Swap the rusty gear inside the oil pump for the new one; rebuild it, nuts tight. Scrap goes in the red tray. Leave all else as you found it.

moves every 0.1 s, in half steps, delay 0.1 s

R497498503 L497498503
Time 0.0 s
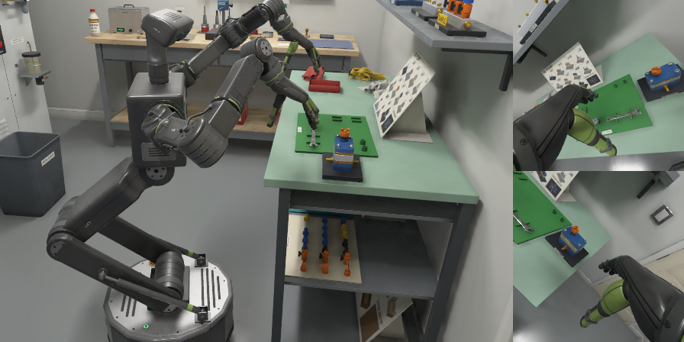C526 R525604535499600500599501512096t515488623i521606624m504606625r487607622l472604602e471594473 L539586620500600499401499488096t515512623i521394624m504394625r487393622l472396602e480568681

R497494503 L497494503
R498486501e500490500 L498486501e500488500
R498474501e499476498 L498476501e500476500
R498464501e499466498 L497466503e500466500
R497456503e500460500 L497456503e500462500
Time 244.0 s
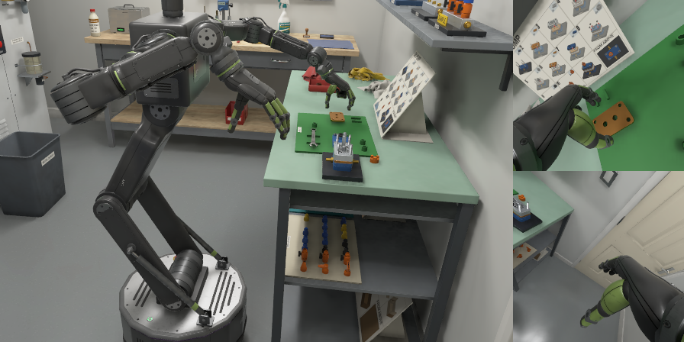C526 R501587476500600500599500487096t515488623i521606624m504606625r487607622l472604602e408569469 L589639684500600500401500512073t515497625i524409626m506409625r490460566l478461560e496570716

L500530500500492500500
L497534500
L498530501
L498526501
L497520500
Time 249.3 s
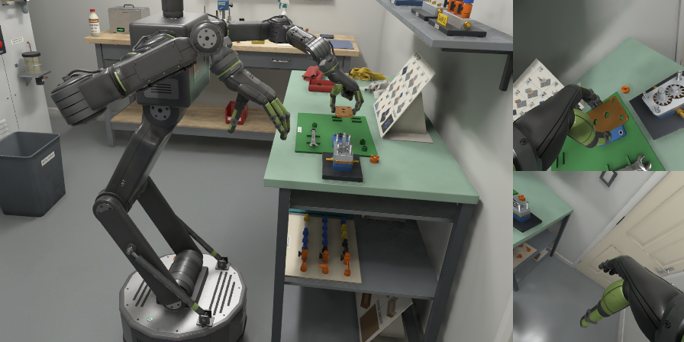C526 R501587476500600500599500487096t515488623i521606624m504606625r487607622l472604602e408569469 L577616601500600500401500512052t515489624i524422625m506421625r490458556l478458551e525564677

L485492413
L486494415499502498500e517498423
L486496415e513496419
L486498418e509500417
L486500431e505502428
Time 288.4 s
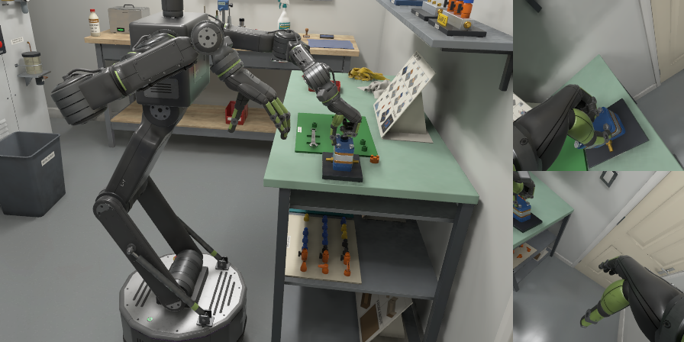C526 R501587476500600500599500487096t515488623i521606624m504606625r487607622l472604602e408569469 L571628558500600500401500514006t516487625i519467576m505466576r490460566l479461560e527570636

L510504512
L501500523
L503498526
L506498526
L499494524
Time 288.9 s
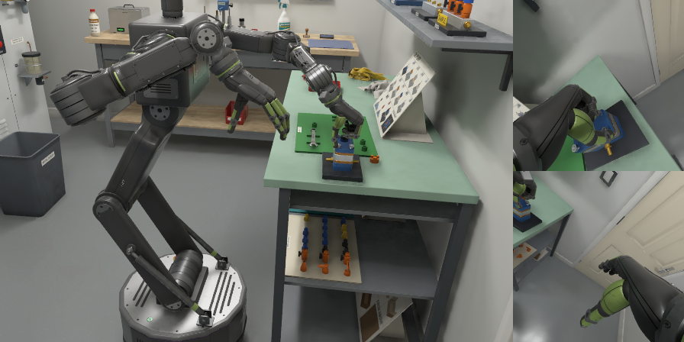C526 R501587476500600500599500487096t515488623i521606624m504606625r487607622l472604602e408569469 L572629559500600499401500514008t520490625i519467576m505466576r490460566l479461560e527571638

L487490516
L483490488
L489496465
L503502472
L516504494
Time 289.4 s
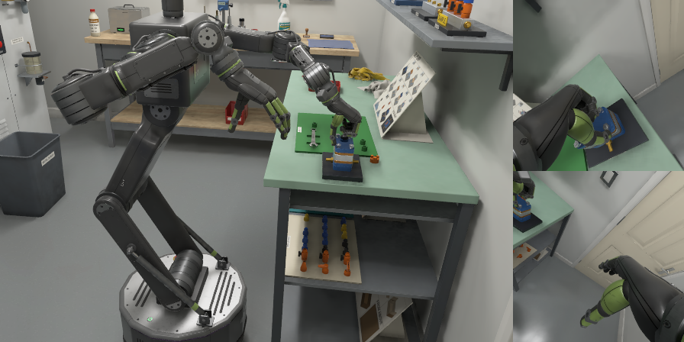C526 R501587476500600500599500487096t515488623i521606624m504606625r487607622l472604602e408569469 L571628558500600500401500514006t516487625i519467576m505466576r490460566l479461560e527571636

L510502512
L501500523e503494516
L502498527
L508496525
L498494523
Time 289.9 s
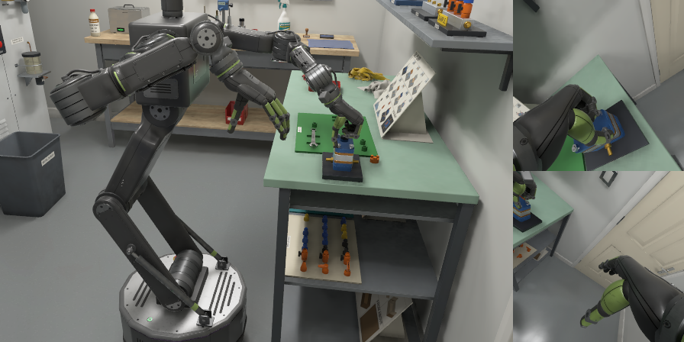C526 R501587476500600500599500487096t515488623i521606624m504606625r487607622l472604602e408569469 L573629560500600499401500514010t520491625i519467576m505466576r490460566l479461560e528570639

R500498503 L486492514
L484494490
L489496468
L503502472
L515504493
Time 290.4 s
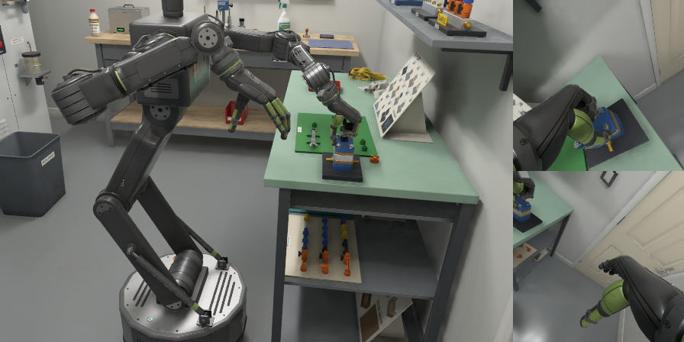C526 R501587476500600500599500487096t515488623i521606624m504606625r487607622l472604602e408569469 L571628558500600500401500514006t516487625i519467576m505466576r490460566l479461560e527571636

L510502512
L501500523
L503498526
L506498526
L499494524
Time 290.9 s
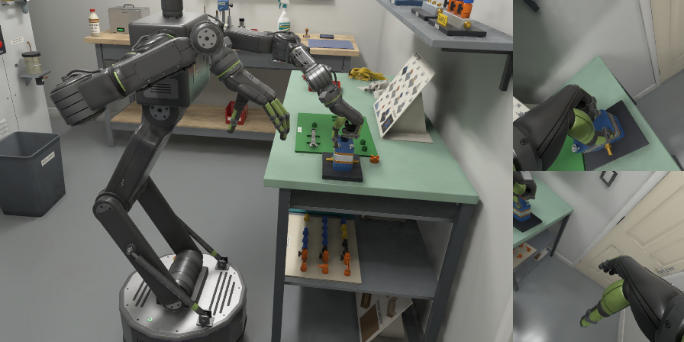C526 R501587476500600500599500487096t515488623i521606624m504606625r487607622l472604602e408569469 L572629559500600499401500514008t520490625i519467576m505466576r490460566l479461560e527571638

L487492519
L488492510
hold
L496496501
hold
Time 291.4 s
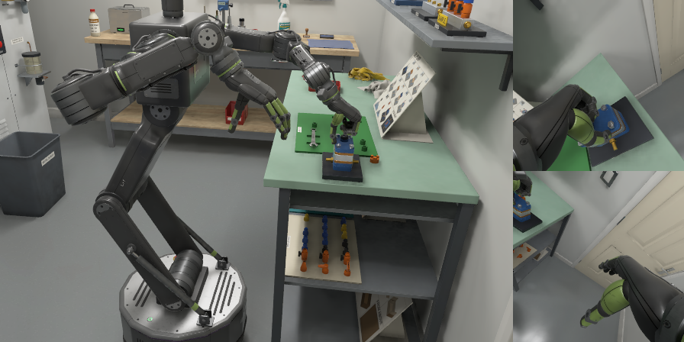C526 R501587476500600500599500487096t515488623i521606624m504606625r487607622l472604602e408569469 L572628563500600500401500514006t516487625i519467576m505466576r490460566l479461560e528571642

L496498498e499494493
L495498481e497494474
L496498467
L505502475
L516506494
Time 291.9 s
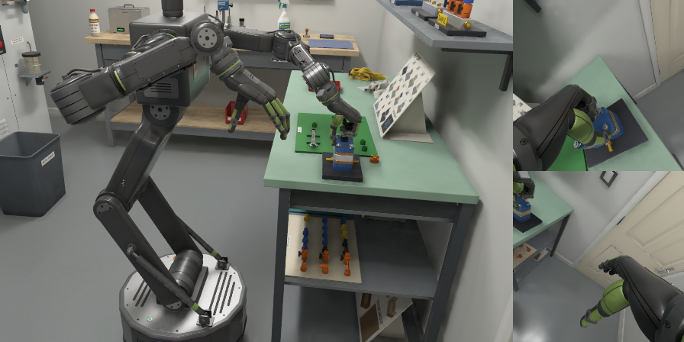C526 R501587476500600500599500487096t515488623i521606624m504606625r487607622l472604602e408568469 L571628558500600500401500514006t516487625i519467576m505466576r490460566l479461560e527570638

L510504512
L501500523
L503498526
L508498525
L499494524
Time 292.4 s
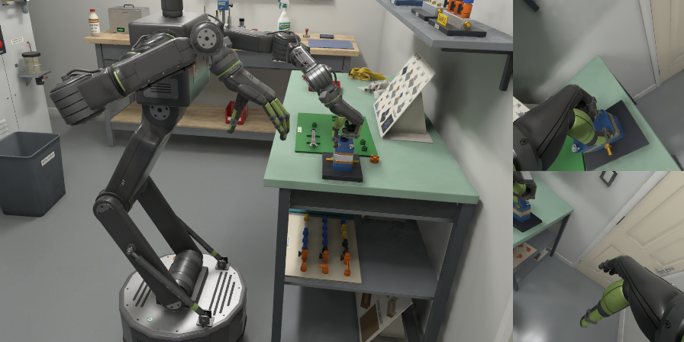C526 R501587476500600500599500487096t515488623i521606624m504606625r487607622l472604602e408568469 L572629559500600499401500514008t520490625i519467576m505466576r490460566l479461560e527571638

L487492516
L484492490
L487496466
L504500471
L519504492
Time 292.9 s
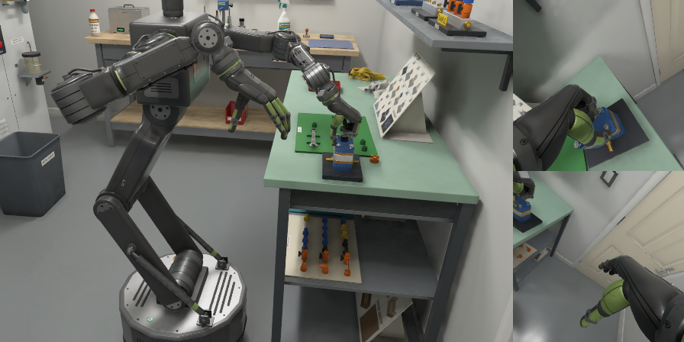C526 R501587476500600500599500487096t515488623i521606624m504606625r487607622l472604602e408568469 L571628559500600500401500514006t516487625i519467576m505466576r490460566l479461560e527571638

L514504507
L499502514e503494503
L494502518
L495502519t497499500
L501500520
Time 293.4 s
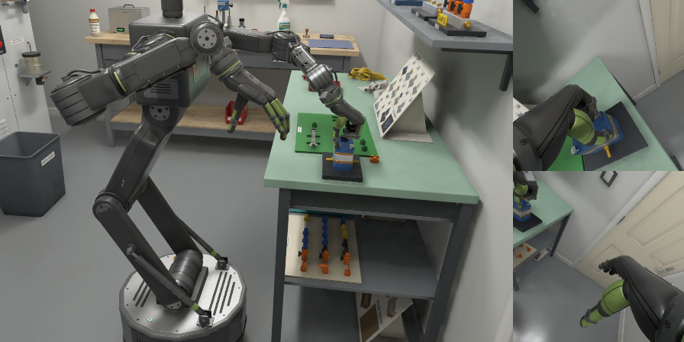C526 R501587476500600500599500487096t515488623i521606624m504606625r487607622l472604602e409569468 L573629558500600500401500514006t519487625i519467576m505466576r490460566l479461560e527570637

L504500520
L510500518
L511500517
L497496515
L482492510
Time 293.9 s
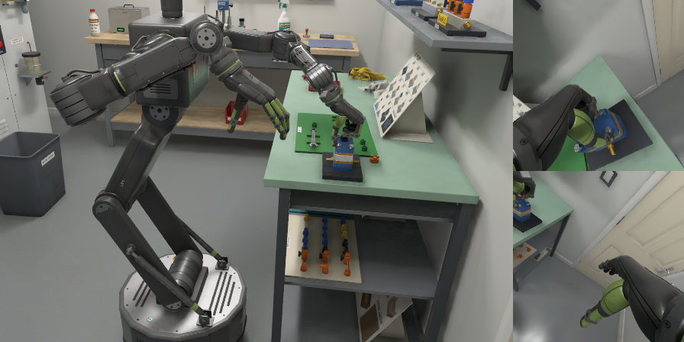C526 R501587476500600500599500487096t515488623i521606624m504606625r487607622l472604602e409569468 L573629561500600500401500514012t517494625i519467576m505466576r490460566l479461560e528570639

L478492487
L487494469
L504502473
L519506492
L514504507
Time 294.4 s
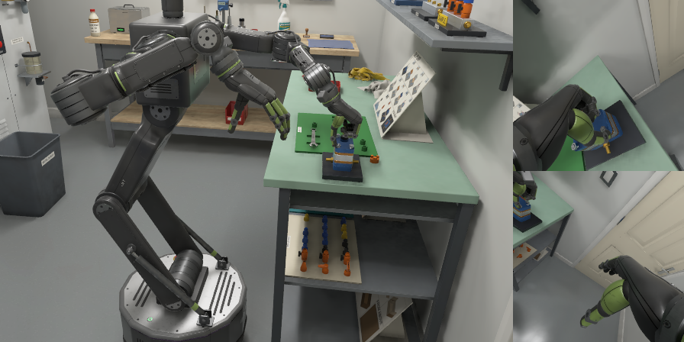C526 R501587476500600500599500487096t515488623i521606624m504606625r487607622l472604602e408569469 L571628557500600500401500514006t515487625i519467576m505466576r490460566l479461560e527571636

L502500514
L496498517
L497498518
L503498519
L505498519
